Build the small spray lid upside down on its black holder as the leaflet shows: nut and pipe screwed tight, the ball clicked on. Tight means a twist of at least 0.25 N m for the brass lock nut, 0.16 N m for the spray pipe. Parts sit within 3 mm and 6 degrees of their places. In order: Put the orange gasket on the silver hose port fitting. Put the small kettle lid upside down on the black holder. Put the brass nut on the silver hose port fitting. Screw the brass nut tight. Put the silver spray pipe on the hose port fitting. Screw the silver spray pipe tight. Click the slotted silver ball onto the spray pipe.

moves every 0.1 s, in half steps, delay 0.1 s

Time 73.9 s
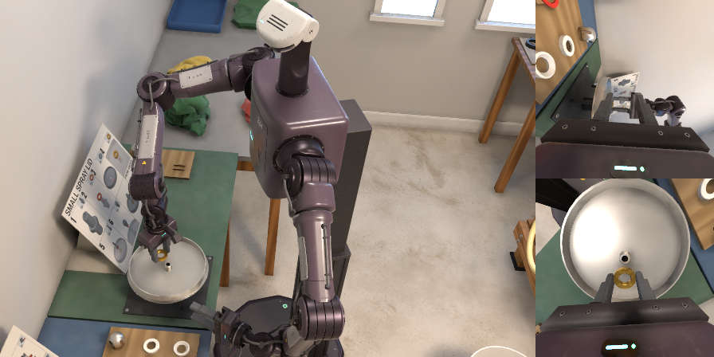C544 R444836515500600500439500421038e442733581 L472825461412500547500400500041e547753413

hold
hold
R511498493
R520500484
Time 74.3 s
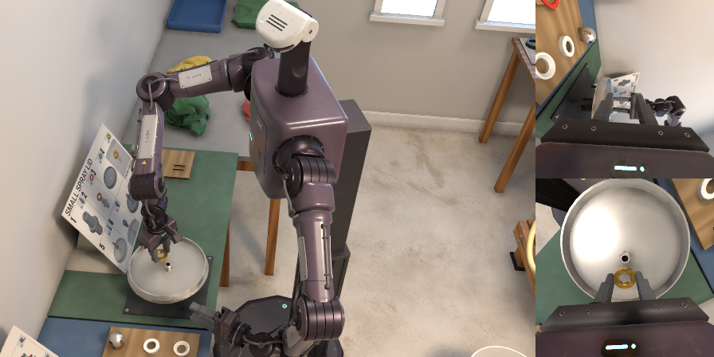C544 R445836515500600500439500421038e442733580 L472825461412500547500400500041e547753413

R526500478
R526502480
R517508488
R508514497
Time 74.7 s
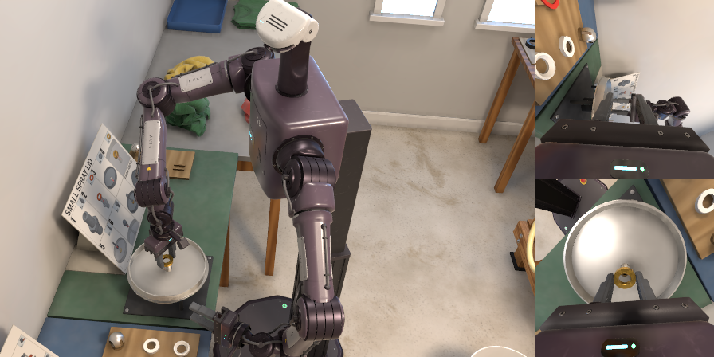C544 R450838510500600501439500421038e443735576 L472825461412500547500400500041e547753413

R504516500
R502516502
R502518502
R502518502
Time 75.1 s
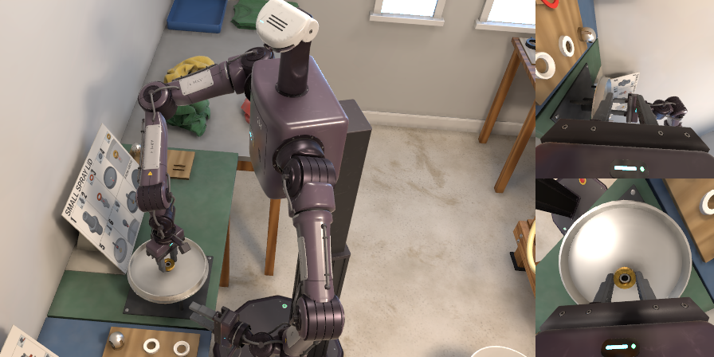C544 R450841510500600500439500421038e444737575 L472825461412500547500400500041e547753413

R502510502
hold
hold
R502502504500546500500
